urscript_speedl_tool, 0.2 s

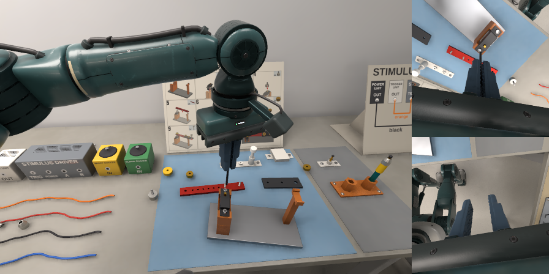R 355 226 128, 0 100 -1, 98 0 20, 26. L 44 266 266, 1 100 -1, -92 0 -40, 3. Base. Head -6 37. Camera 1302, 0 61 80, 100 0 0

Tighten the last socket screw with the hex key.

speedl(in_tool([-0.113, 0.066, -0.017, 0.00, 0.00, -0.70]), a=5) # right
rq_move(194) # right
speedl(in_tool([0.016, 0.014, -0.026, 0.02, 0.01, -1.76]), a=5) # left
rq_move(255) # left
set_base([0.000, 0.000, 0.00])
set_head([0.00, 0.00])
